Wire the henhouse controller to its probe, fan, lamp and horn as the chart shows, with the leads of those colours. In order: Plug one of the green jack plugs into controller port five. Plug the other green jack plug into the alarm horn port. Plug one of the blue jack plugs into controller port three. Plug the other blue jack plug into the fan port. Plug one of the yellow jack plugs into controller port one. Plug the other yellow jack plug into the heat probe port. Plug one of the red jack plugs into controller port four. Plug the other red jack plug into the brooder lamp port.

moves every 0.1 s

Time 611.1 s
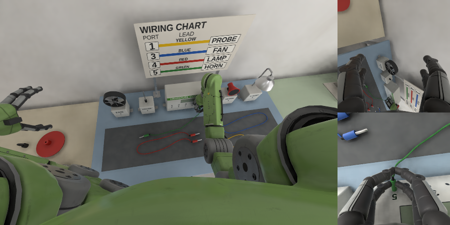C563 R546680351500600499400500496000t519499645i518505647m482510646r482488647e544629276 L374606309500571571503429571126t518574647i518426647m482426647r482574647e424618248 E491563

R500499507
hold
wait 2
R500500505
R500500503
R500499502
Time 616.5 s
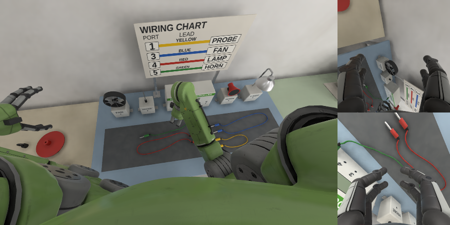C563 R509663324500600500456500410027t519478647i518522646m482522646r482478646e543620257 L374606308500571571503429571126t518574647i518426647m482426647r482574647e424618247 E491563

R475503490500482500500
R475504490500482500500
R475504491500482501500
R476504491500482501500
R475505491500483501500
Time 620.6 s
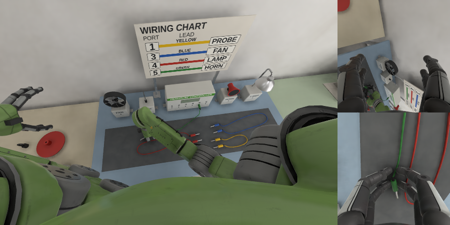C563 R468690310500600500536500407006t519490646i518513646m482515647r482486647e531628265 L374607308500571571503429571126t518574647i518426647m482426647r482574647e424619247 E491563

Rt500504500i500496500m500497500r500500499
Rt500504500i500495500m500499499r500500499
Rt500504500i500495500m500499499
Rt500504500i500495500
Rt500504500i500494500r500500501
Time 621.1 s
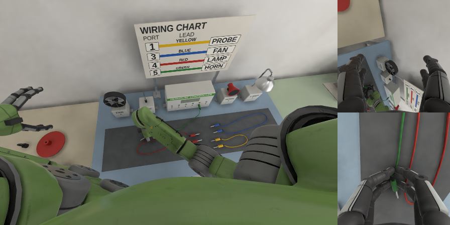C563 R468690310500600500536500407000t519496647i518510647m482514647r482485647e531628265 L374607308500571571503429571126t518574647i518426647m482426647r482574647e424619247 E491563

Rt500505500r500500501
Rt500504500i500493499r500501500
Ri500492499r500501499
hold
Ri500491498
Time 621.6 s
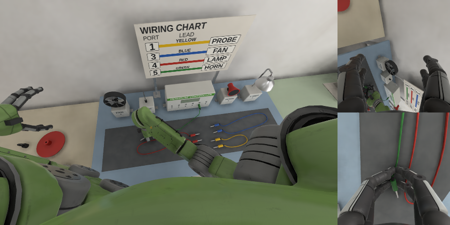C563 R468690310500600500536500407000t519498648i518509649m482514647r482485647e530628265 L374607308500571571503429571126t518574647i518426647m482426647r482574647e424619247 E491563

Rt500511495i500483492m500487495r500514495
Rt500521487i500469481m500473486r500528486
Rt500529480i500459469m500463476r500538476
Rt500527481i500459470
hold
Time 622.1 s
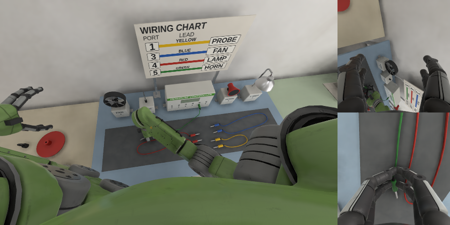C563 R468690310500600500536499407000t519502645i518508648m482511645r482489645e531628265 L374607308500571571503429571126t518574647i518426647m482426647r482574647e424619247 E491563

hold
Rm500465478
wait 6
Re501506500
R501501501
R502494502
R504485503
R507478503
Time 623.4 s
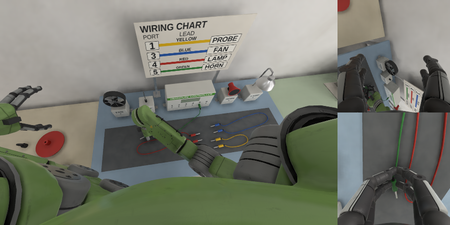C563 R469686311500600500536500407000t519502645i518508648m482511645r482489645e531628265 L374606308500571571503429571126t518574647i518426647m482426647r482574647e424618247 E491563

R510478502500501500500e504498499 Le500499500
R512481504500505500500
R514484506500509500500
R516486507500511500500
R518488507500512500500
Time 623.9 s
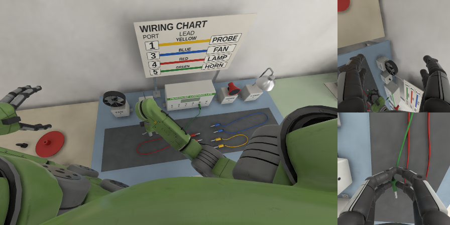C563 R475676313499600500526500403000t519502645i518508648m482511645r482489645e534626264 L374605308500571571503429571126t518574647i518426647m482426647r482574647e424617247 E491563

R519490506500513499500
R521492505500514499500
R522492506500515500500
R523493506500515500500t500524484i500460472m500467479r500534479
R525493506500515500500t500520487i500465477m500472484r500529483
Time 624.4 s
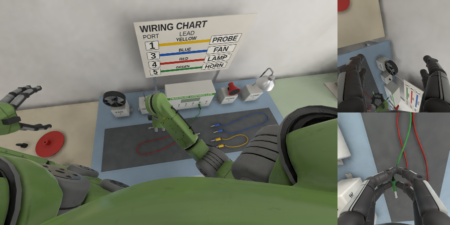C563 R485672317499600500500500400000t519502645i518508648m482510645r482489645e538625262 L374605308500571571503429571126t518574647i518426647m482426647r482574647e424617247 E491563

R526494507500516499500t499516491i500471483m500478489r500523488
R527495507500517499500t499512494i500477488m500483493r500518492
R527495508500517499500t500508496i500483492m500490496r500511496
R528496507500517500500m500489495r500512495
R528496506500517500500m500489495r500511495
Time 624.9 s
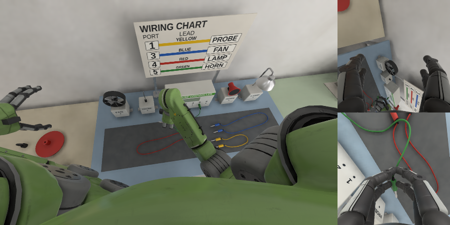C563 R499669321499600500471500404000t519500646i518508648m482512646r482488646e541625259 L374605308500571571503429571126t518574647i518426647m482426647r482574647e424617247 E491563

R529497506500517499500t500506497i500487494m500493497r500507497
R530496507500518499500
R531496507500518500500e504495495
R531496507500518500500
R532496506500519499500
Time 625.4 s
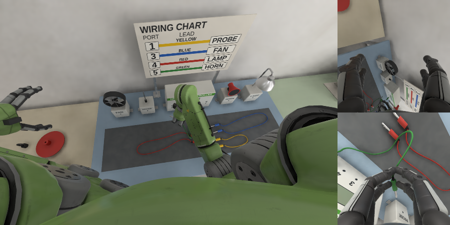C563 R514668325499600500442499419000t519500647i518508648m482512646r482488646e544624256 L374606308500571571503429571126t518574647i518426647m482426647r482574647e424618247 E491563

R533498506500519499500
R533498506501519499500
R532499506500519500500
R533499507500518500500
R534500507499515500500
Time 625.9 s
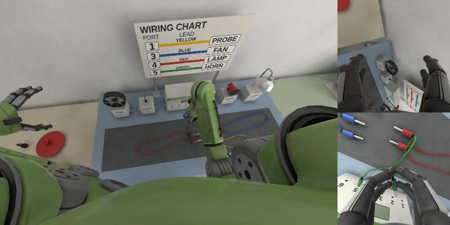C563 R531668329499600500418499443000t519500647i518508648m482512646r482488646e544625256 L374606308500571571503429571126t518574647i518426647m482426647r482574647e424618247 E491563

R534501507499512502500
R533501507499509503500
R533502506498508504500
R534502506498507504500i500486494m500497499r500504499
R534502505498507504500t500508496i500485493m500496498r500505498
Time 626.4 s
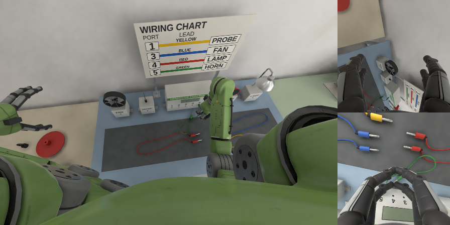C563 R548669333492600497409492458000t519500647i518508648m482507644r482493644e545624260 L374606308500571571503429571126t518574647i518426647m482426647r482574647e424618247 E491563

R533501505499507503500t500509496i500484492m500495498r500506498
R532502505499507503500t500506495i500482491m500493497r500507497
R531502505498507503500t500507495i500481491m500492497r500508497
R530502505498507504500t500508494i500480490m500491496r500509496
R529502505499507504500i500480489m500490495r500510495
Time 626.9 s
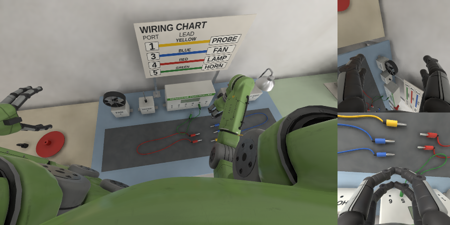C563 R564670336484599495406484470000t519498646i518507647m482506644r482494644e548623268 L374606308500571571503429571126t518574647i518426647m482426647r482574647e424618247 E491563

R529504504499507503500t500511494i500479489m500489495r500511494
R528504503498507503500i500478488m500488494r500512494
R527505503498507503500t500512493i500477487m500487493r500513493
R525504503499506503500t500513493i500476487m500486493r500514493
R524504503499506503500t500514492i500475486m500484492r500515492
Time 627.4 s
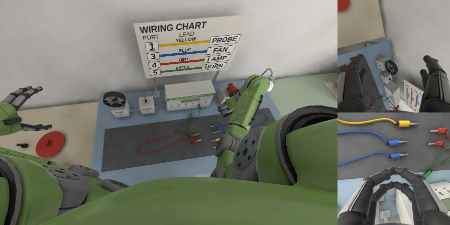C563 R578672338477597494404476483000t519498645i518506647m482506643r482495644e555622275 L374606308500571571503429571126t518574647i518426647m482426647r482574647e424618247 E491563

R523504503499506503500t499515491i500473484m500483491r500516491
R522504504499506503500r500518490
R521504504499506503500t500516491i500471483m500482490
R520504504499505502500t500517490i500470482m500480489r500520489
R519505504499505502500i500469481m500479489r500521488
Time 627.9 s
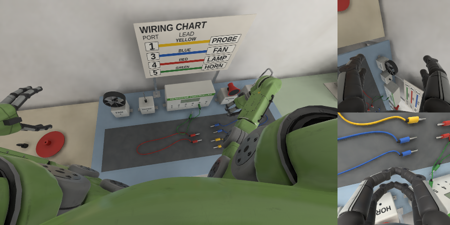C563 R589675341471595495405470493000t519499645i518506647m482505643r482495644e563621282 L374606308500571571503429571126t518574647i518426647m482426647r482574647e424618247 E491563

R517505504499505502500t500518489i500468479m500478487r500522487
R515505504499505502500t500519488i500467478m500477486r500523486
R514506505499504502500t500520487i500466477m500476485r500524485
R512507507500503502500i500465476r500525484
R509508510t500521486i500464475m500475483r500526483
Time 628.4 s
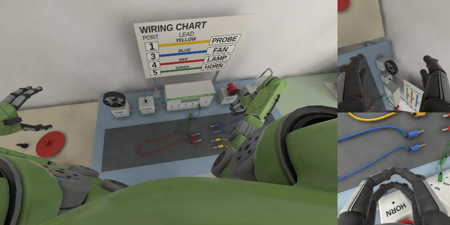C563 R597678344466594495406466501000t519499645i518506647m482505643r482495643e570620287 L374606308500571571503429571126t518574647i518426647m482426647r482574647e424618247 E491563

R506508512t500522486i500463474m500474483r500527483
R503505509i500462473m500473482r500528482
Rt500523485i500461472m500472482r500529481
Rm500472481
hold
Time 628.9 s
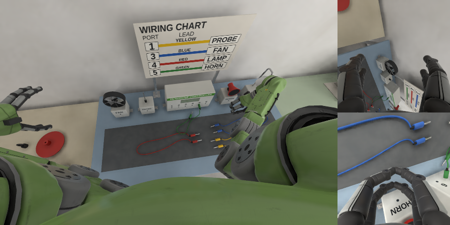C563 R598680348466594495406466502000t519500645i518506647m482505643r482495643e572620290 L374606308500571571503429571126t518574647i518426647m482426647r482574647e424618247 E491563

hold
hold
R499500499
hold
hold
hold
